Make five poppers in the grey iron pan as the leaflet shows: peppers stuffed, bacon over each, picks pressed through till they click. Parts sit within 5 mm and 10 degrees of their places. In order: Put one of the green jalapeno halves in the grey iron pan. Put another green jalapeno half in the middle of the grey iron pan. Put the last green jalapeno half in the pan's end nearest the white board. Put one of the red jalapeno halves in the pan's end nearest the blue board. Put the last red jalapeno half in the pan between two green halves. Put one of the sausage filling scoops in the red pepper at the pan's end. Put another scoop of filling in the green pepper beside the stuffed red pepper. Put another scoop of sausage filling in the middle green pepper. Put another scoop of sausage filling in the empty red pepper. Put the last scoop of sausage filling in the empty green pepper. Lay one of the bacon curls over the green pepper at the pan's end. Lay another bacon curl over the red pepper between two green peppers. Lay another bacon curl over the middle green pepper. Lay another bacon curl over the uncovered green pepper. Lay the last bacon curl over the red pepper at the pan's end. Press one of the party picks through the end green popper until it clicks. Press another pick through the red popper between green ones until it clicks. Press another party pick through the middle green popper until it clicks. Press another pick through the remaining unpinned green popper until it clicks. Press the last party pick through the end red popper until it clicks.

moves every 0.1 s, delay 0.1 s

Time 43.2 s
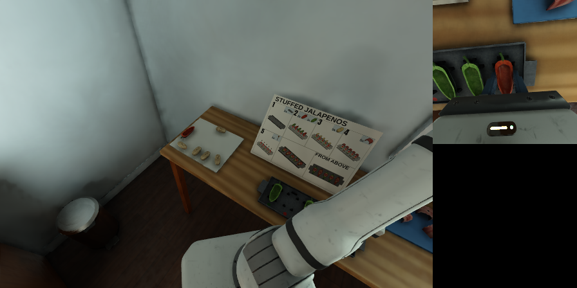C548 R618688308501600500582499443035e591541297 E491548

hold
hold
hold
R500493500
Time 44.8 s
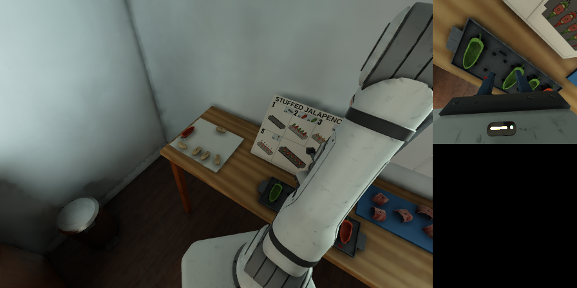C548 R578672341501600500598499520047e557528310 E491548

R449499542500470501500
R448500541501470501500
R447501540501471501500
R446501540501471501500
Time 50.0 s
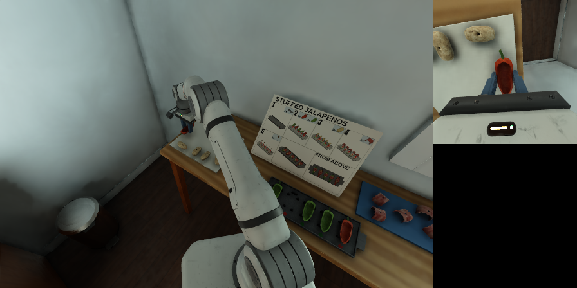C548 R463674432499600501424499565034e496576356 E491548

R540479466500530500500
R550491458500538500500
R552497456499540500500
R553500456499540499500
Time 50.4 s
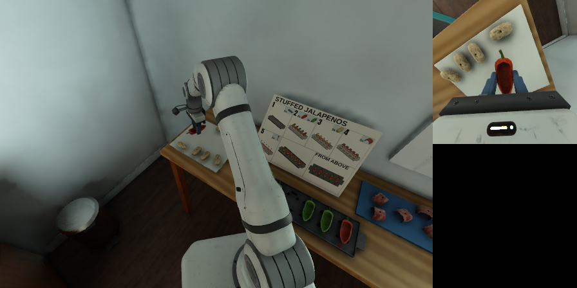C548 R481671417499600501462498593034e506556347 E491548

R553501457499540499500
R552500456499540500500
R551498455499540500500
R551497455499540500500
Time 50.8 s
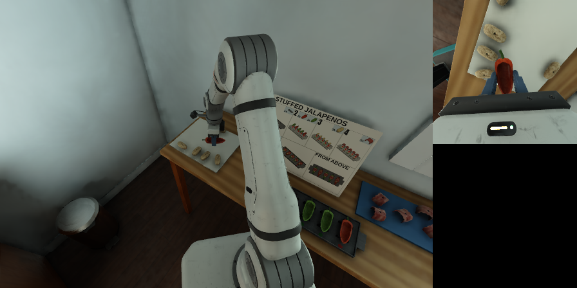C548 R502671399499600501519499598034e517543337 E491548

R552498456500540499500
R552500458500540499500
R551501458499540500500
R551500457499540500500
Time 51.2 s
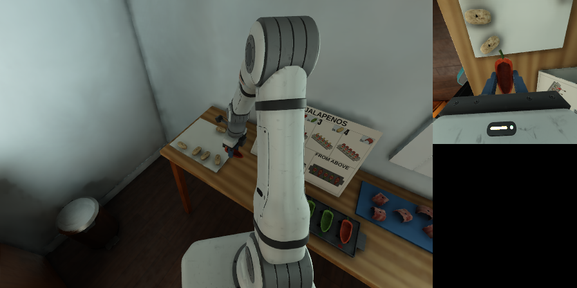C548 R526670379500600501575500566034e528535328 E491548

R552499455499539499500
R552500455499539499500
R552502456500540500500
R552502456500540500500
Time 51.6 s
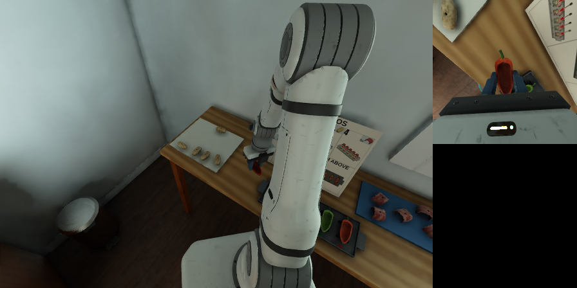C548 R545671362500600501598500521034e539530319 E491548

R552500456499540499500
R551500457499539499500
R550502459499538499500
R543507465499532499500
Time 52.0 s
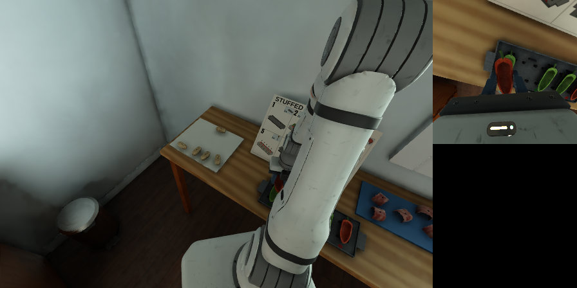C548 R566671344500600500594500465034e550527310 E491548

R533512473499524499500
R519515484500514499500
R509515494500506500500
R503512499
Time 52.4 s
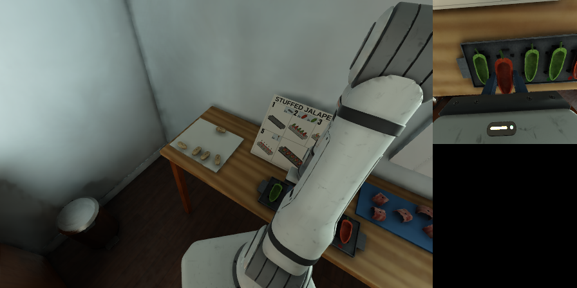C548 R575676336500600500583500444034e558530311 E491548

R502508501
hold
hold
hold
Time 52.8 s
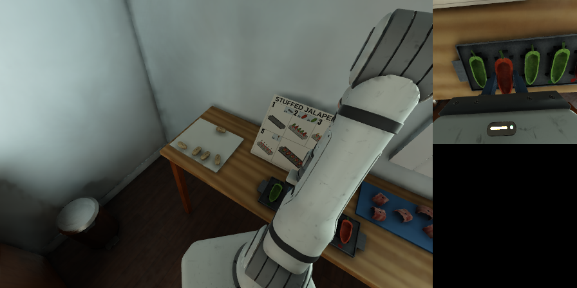C548 R576678336500600500583500444034e560531313 E491548

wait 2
R500505500
R500511500
R501515501
R501516501
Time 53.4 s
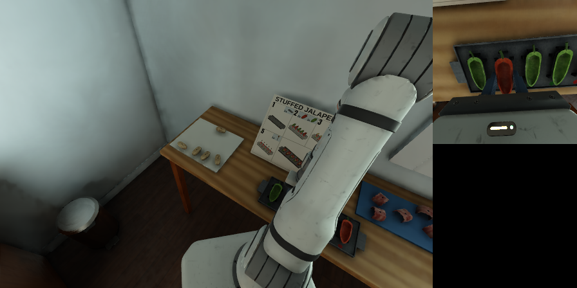C548 R576683337500600500583500444034e562534317 E491548

R500515500
R499512499
R499508500
R500505500500500499514
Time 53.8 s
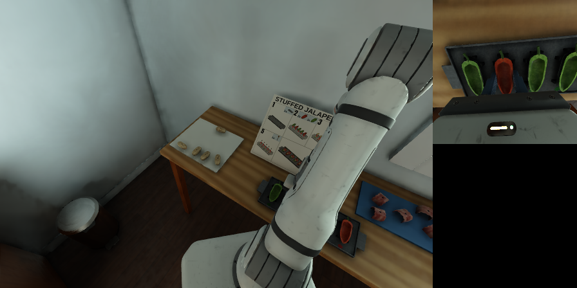C548 R576688337500600500583500444034e566538321 E491548

R500502500500500500513
hold
R500500500500500500500
hold
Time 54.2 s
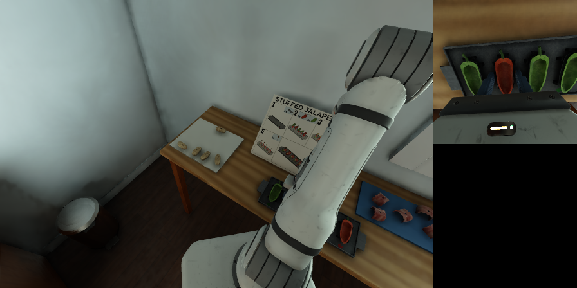C548 R576688337500600500583500444047e566538322 E491548

hold
hold
R500493500
R500485500
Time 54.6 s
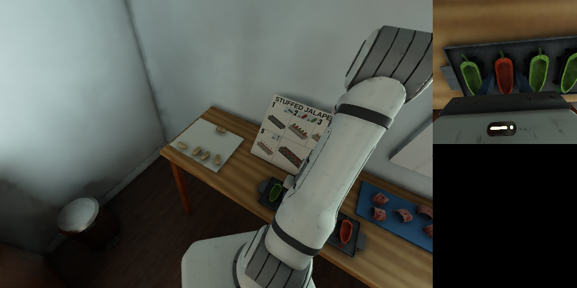C548 R576686337500600499583499444047e565537321 E491548

R497472502
R492463505500498500492
R476467517500495500500
R460478528500492500500
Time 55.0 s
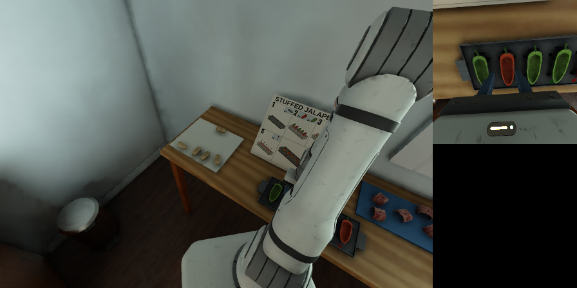C548 R569673342501600500585499448039e555529312 E491548

R450490536500490500500
R447497538500489501500
R445500538500489501500
R443501539500489501500
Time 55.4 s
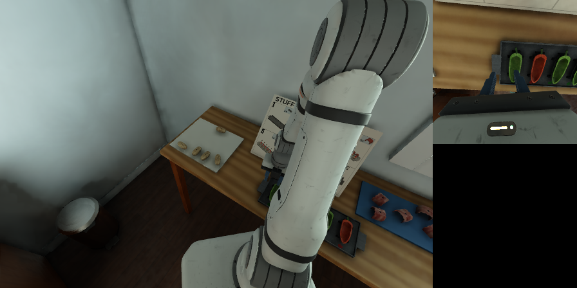C548 R547672357501600500592499461039e541529316 E491548

R444501538500489501500
R445501537500489501500
R447500538501489501500
R447500538501489501500
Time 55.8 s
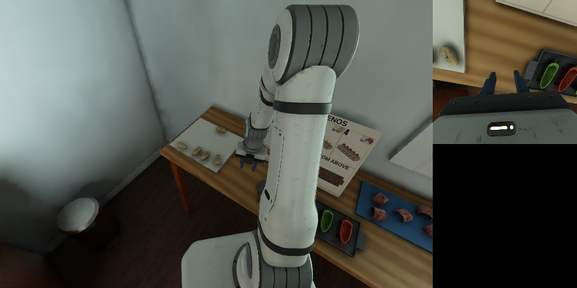C548 R525672372501600500597499476039e529532324 E491548

R448500538500489501500
R450500536500489500500
R457503530500491500500
R467506523500493501500
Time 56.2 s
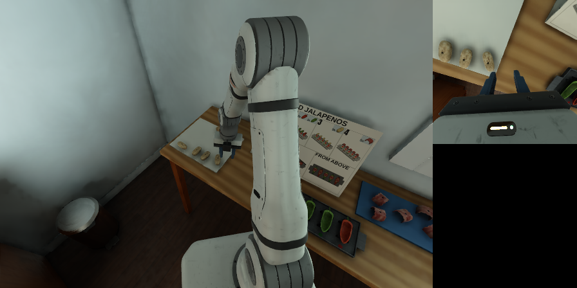C548 R507672385502600500599498489039e519538331 E491548

R481510515500496501500
R491511509501498501500
R496509503
R499505501
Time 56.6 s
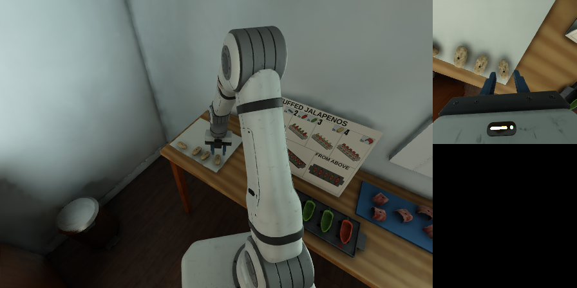C548 R502676389501600500600499493039e515542335 E491548

R500503500
hold
hold
hold
R500503498
